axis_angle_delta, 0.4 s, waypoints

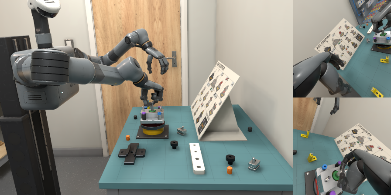R 514 -32 129, 4 6 -100, 77 64 7, 1, tips 17 32 107, 25 54 109, 6 45 63, -14 43 56. L 516 291 221, 0 0 -100, -91 43 0, 60, tips 17 -8 124, 27 -84 125, 6 -85 125, -16 -85 121. Base. Camera 595 -1046 467, -10 95 -28, 99 9 -6

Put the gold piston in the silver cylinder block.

right position: 0.0 0.0 -0.9; gripper: 0.0; thumb: 0.3 1.1 -0.5; index: -0.1 -1.0 -0.6; middle: 0.0 0.0 0.1; ring: 0.0 0.0 0.0
left position: 0.0 0.0 0.0; rotation: -0.91 -0.27 -0.31 0.1; gripper: 5.9; thumb: 0.0 0.0 0.0; index: 0.1 -0.1 0.0; middle: 0.0 -0.1 0.0; ring: 0.0 0.0 0.0
base: 0.0 0.0 0.0
